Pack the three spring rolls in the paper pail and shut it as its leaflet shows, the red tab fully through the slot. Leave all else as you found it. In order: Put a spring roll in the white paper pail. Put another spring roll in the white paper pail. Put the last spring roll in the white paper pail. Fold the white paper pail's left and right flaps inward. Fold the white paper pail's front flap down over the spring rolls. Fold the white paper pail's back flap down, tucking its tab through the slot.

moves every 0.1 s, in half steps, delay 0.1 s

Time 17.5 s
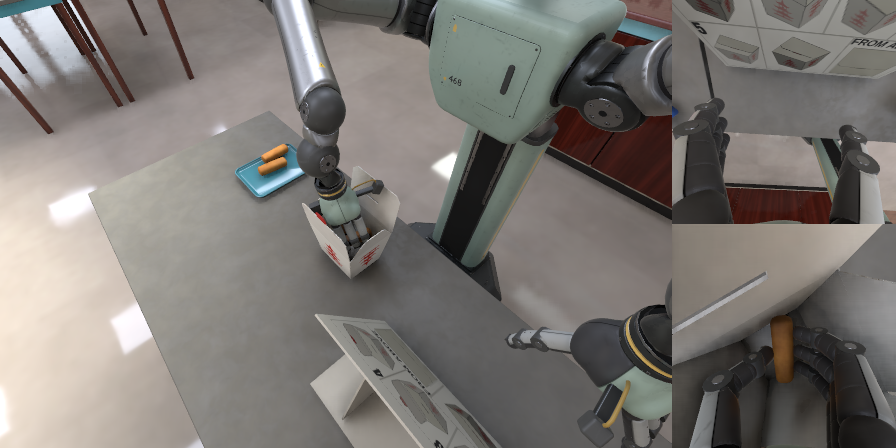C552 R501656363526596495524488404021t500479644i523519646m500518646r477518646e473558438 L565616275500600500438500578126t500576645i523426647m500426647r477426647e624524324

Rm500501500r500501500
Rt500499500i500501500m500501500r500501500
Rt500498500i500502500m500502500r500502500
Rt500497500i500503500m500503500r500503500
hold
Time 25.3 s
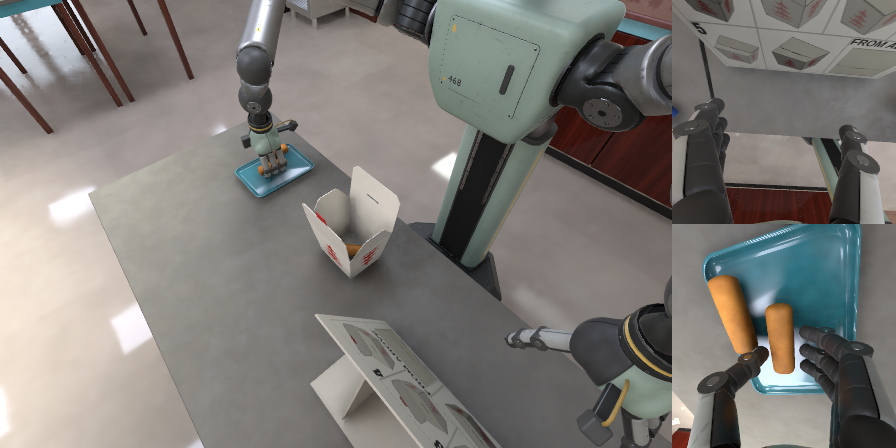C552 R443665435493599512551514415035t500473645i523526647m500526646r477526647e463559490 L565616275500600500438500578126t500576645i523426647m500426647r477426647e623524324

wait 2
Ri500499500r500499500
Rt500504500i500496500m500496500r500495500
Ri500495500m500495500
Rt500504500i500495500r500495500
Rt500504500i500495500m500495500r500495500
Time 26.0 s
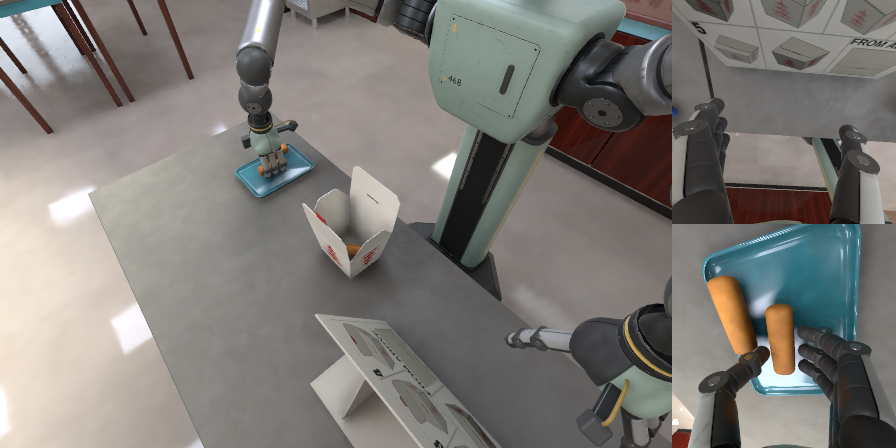C552 R443665435493599512551514415030t500475645i523523647m500523646r477523647e463559490 L565616275500600500438500578126t500576645i523426647m500426647r477426647e623524324

Rt500502500i500495500m500495500r500495500
Rt500499500i500495500m500495500r500499500
Rt500503499i500499499m500500499r500499499
Rt500507498i500499499m500500499r500498499
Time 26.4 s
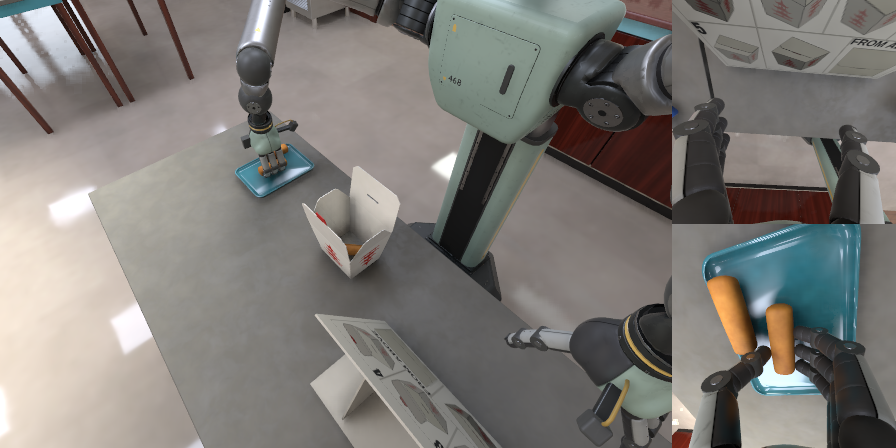C552 R443665435493599512551514415026t500476645i523519647m500519647r477520647e463559490 L565616275500600500438500578126t500576645i523426647m500426647r477426647e623524324

Ri500500499r500497499
Rm500499499
Ri500498500m500498500
hold
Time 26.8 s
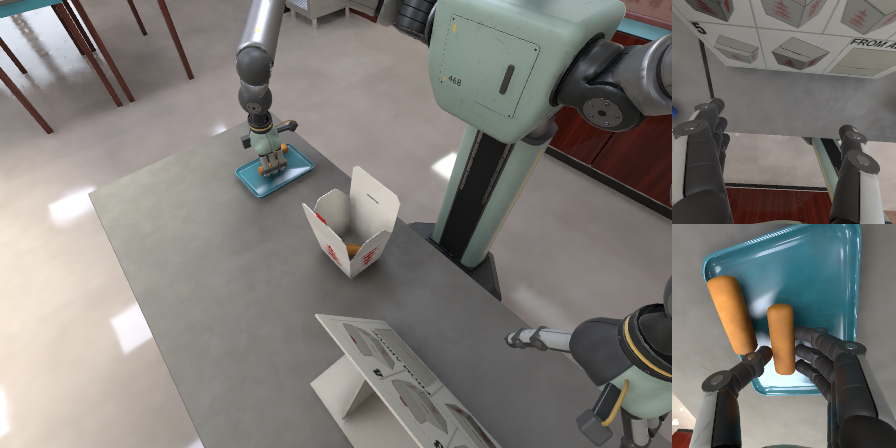C552 R443665435493599512551514415024t500478645i523520646m500520646r477520647e463559490 L565616275500600500438500578126t500576645i523426647m500426647r477426647e623524324

Rt500504499i500497499
hold
hold
R502488502
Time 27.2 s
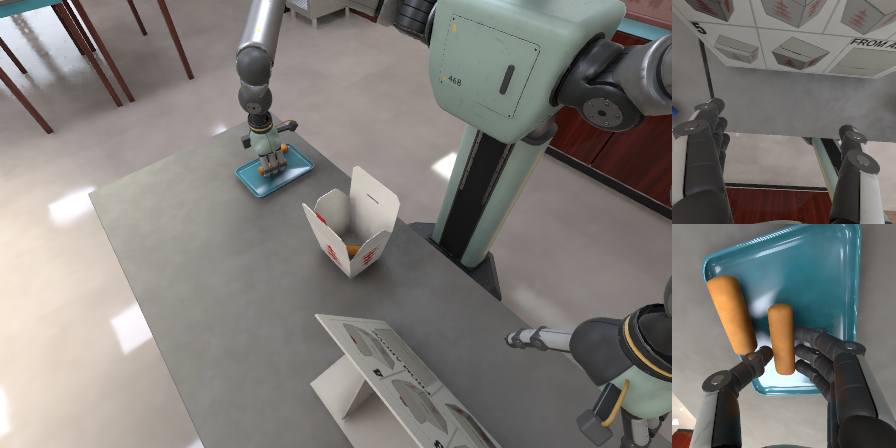C552 R443665435493599512551514415024t500478644i523519646m500520647r477519647e463559490 L565616275500600500438500578126t500576645i523426647m500426647r477426647e623524324

R504472502
R508458497
R513450491500502500500
R519446481500504498500
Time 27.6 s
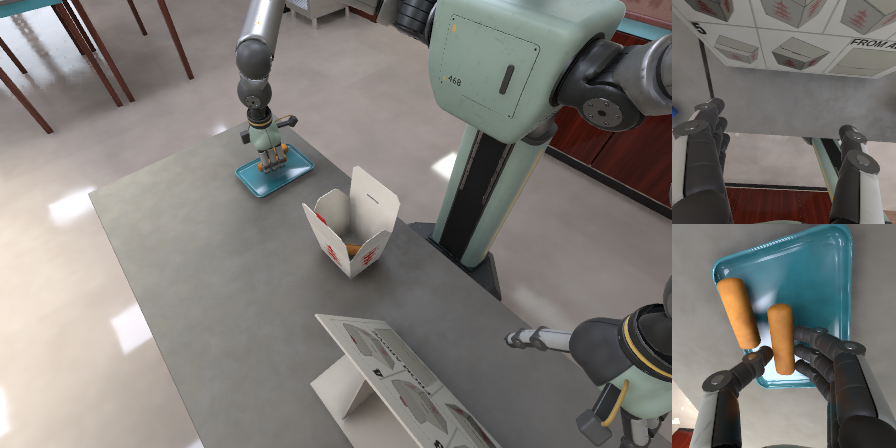C552 R444659435493599512551514415023t500478644i523519646m500519646r477519647e464556491 L565616275500600500438500578126t500576645i523426647m500426647r477426647e623524324

R526444470498504498500
R531448464498506496500t500504499i500498500m500498499r500496499e508470475
R535450459498508496500
R539452457498510496500
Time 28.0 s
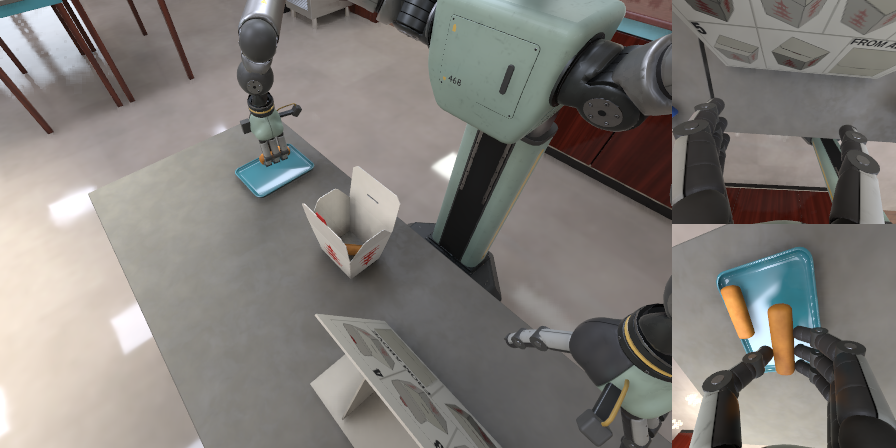C552 R448649429495599511549512414023t500478644i523519646m500519646r477519647e466552489 L565616275500600500438500578126t500576645i523426647m500426647r477426647e623524323

R543452457496508496500e516462469
R541452459496508496500e520456468
R541450459496508496500e516466469
R541454457496510494500e518468469
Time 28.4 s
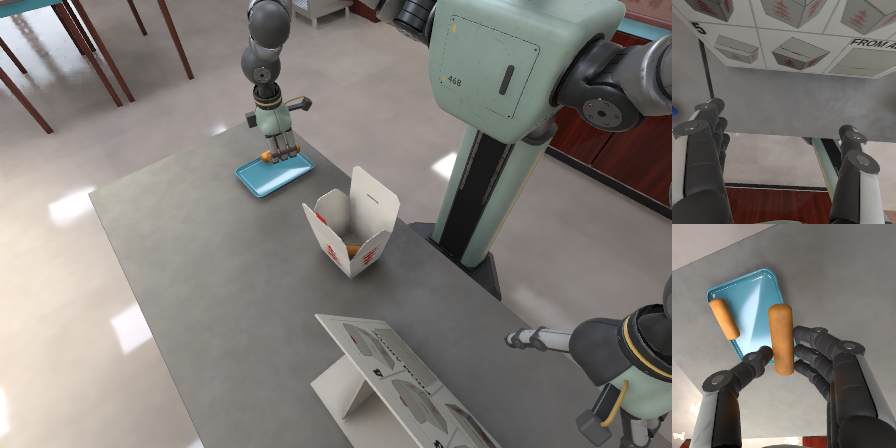C552 R458637418498600509543509410023t500478644i523519647m500519646r477518646e470542481 L565616275500600500438500578126t500576645i523426647m500426647r477426647e623524324

R539454455496510494500e523462466
R539454455498508494500e520468466
R539454455496508496500e514478467
R539456457496508496500e514482469
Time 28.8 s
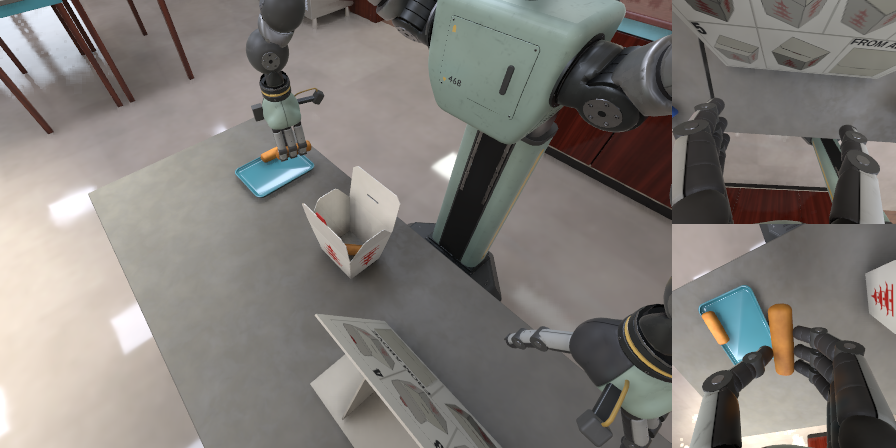C552 R467628408502600506537505407023t500478644i523519647m500519646r477518646e474535475 L565616275500600500438500578126t500576645i523426647m500426647r477426647e623524324

R539454457496508496500e520476468
R539454457496508494500e528468468
R539454455496510494500e526472468
R541464455496512494500e516486469
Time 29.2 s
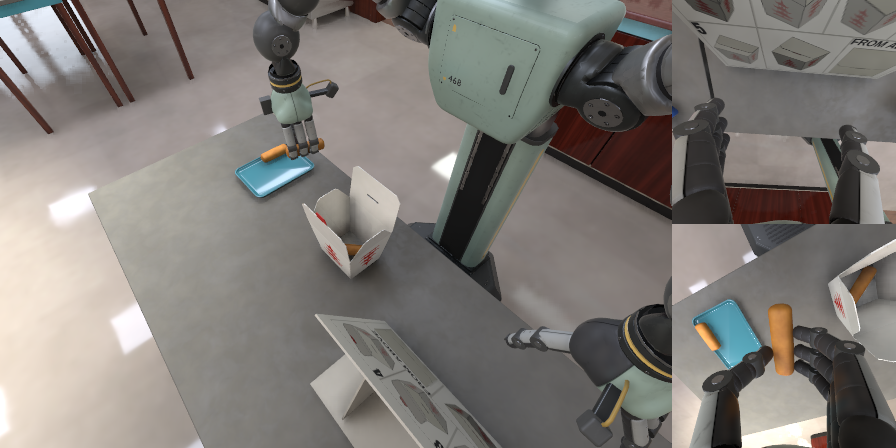C552 R474619399505600503532502405023t500478644i523519647m500519646r477518646e478531471 L565616275500600500438500578126t500576645i523426647m500426647r477426647e623524324

R544474448494512494500
R544484446494512494500
R540492445491514493500
R540494441491514493500
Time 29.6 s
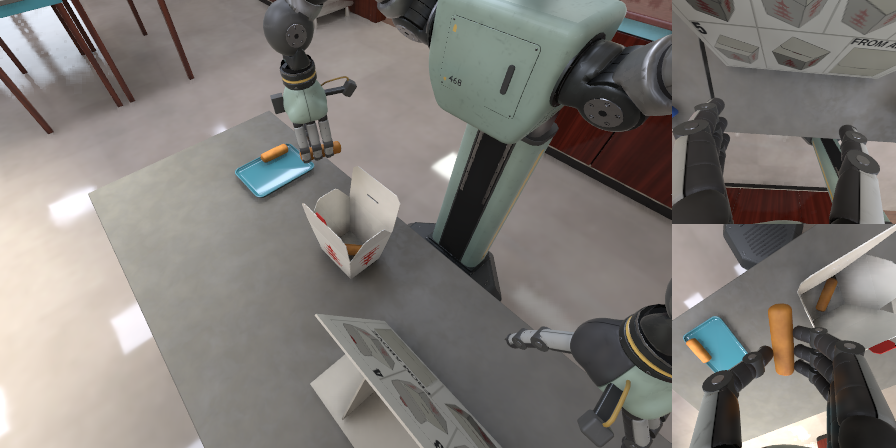C552 R483613388509600499523497403023t500478644i523519647m500519646r477518646e481529464 L565616275500600500438500578126t500576645i523426647m500426647r477426647e623524324

R542494441491514493500
R546496440491514493500e503510464
R544500445491514493500
R542504451491514493500
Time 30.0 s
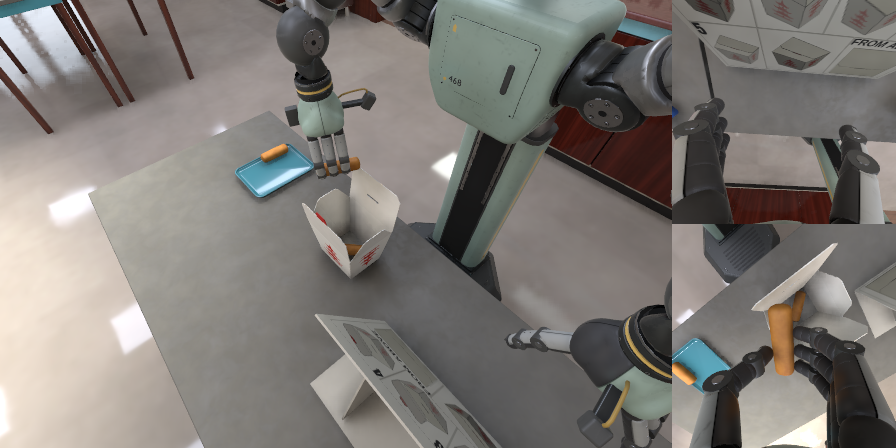C552 R494613373514599492511490401023t500478644i523519646m500519646r477518646e481532454 L565616275500600500438500578126t500576645i523426647m500426647r477426647e623524324

R537510455491514493500
R527524466492512495500
R520540476492512495500
R511556489492510497500
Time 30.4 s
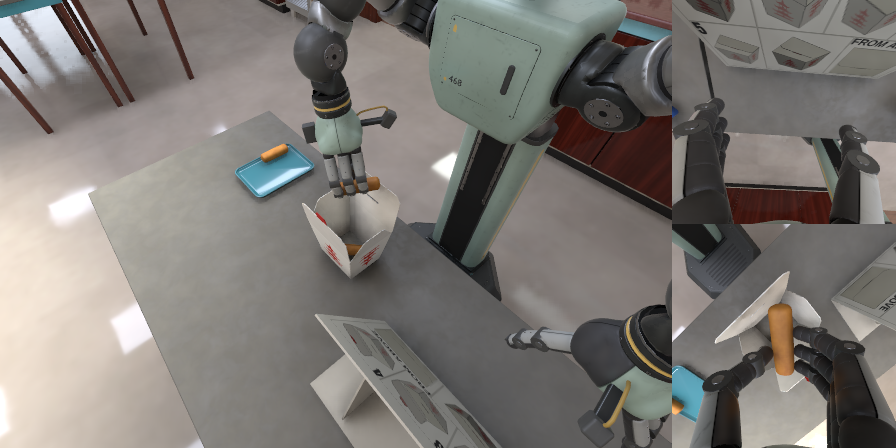C552 R501616364517597486502485401023t500478644i523519647m500519646r477518646e479536450 L565616275500600500438500578126t500576645i523426647m500426647r477426647e623524324

R504570498492508497500
R500576500494508496500
R502574500
R504570502498502500500
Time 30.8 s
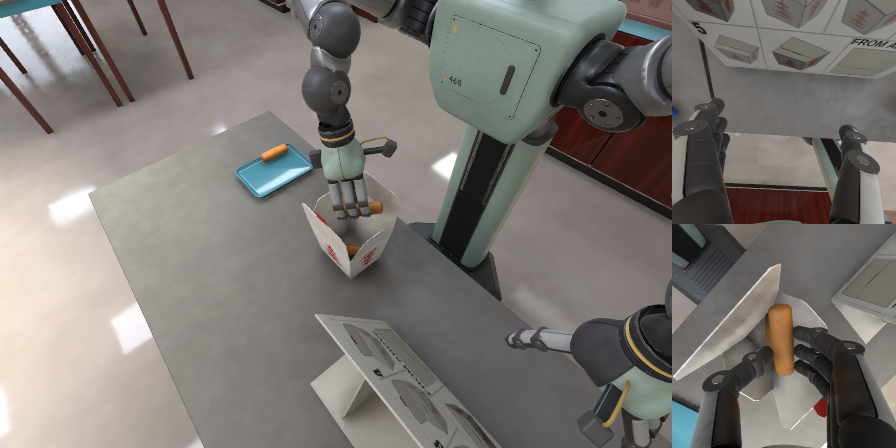C552 R502630361519596480494481402023t500478644i523519647m500519646r477518646e473546449 L565616275500600500438500578126t500576645i523426647m500426647r477426647e623524324

R504562504
R500550504
R498536504
R498522504
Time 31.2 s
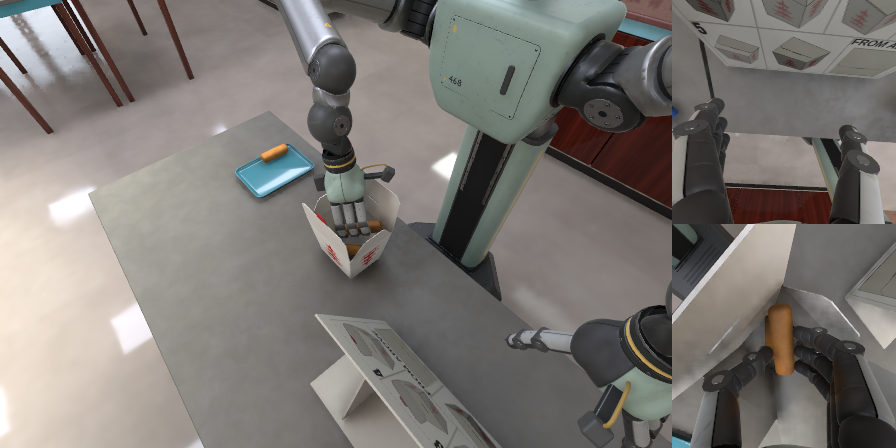C552 R503644361519596479493480402023t500478644i523519647m500519646r477518646e471554447 L565616275500600500438500578126t500576645i523426647m500426647r477426647e624524324

hold
hold
hold
R500502502
